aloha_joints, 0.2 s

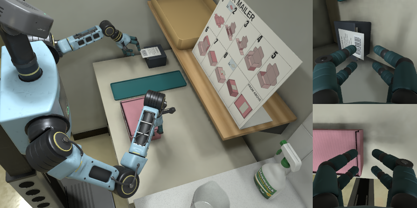R joints 36 16 -45 104 41 -110 144, 441 -52 943, 5 10 -99, 0 -99 -10, 24, tips 19 -20 131, 19 20 131, -19 20 131, -19 -20 131. L joints -7 42 19 95 51 -60 -13, 514 505 916, 65 0 -76, -76 0 -65, 30, tips 18 23 131, 19 -23 131, -19 -23 131, -19 23 131. Torso joints 762. Base. Camera 201 -649 1906, 24 58 -78, 95 -32 6
[-0.117, 0.740, 0.339, 1.654, 0.896, -1.047, -0.220, 0.27, 0.018, 0.023, 0.131, 0.019, -0.023, 0.131, -0.019, -0.023, 0.131, -0.019, 0.023, 0.131, 0.636, 0.279, -0.779, 1.816, 0.716, -1.919, 2.515, 0.22, 0.019, -0.020, 0.131, 0.019, 0.020, 0.131, -0.019, 0.020, 0.131, -0.019, -0.020, 0.131, 0.762, 0.000, 0.000, 0.000]

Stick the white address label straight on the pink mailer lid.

[-0.172, 0.629, 0.365, 1.600, 0.961, -0.784, -0.404, 0.27, 0.018, 0.023, 0.132, 0.019, -0.023, 0.132, -0.019, -0.023, 0.131, -0.019, 0.023, 0.131, 0.636, 0.278, -0.779, 1.815, 0.716, -1.920, 2.515, 0.22, 0.019, -0.020, 0.131, 0.019, 0.020, 0.131, -0.019, 0.020, 0.131, -0.019, -0.021, 0.131, 0.762, 0.000, 0.000, 0.000]
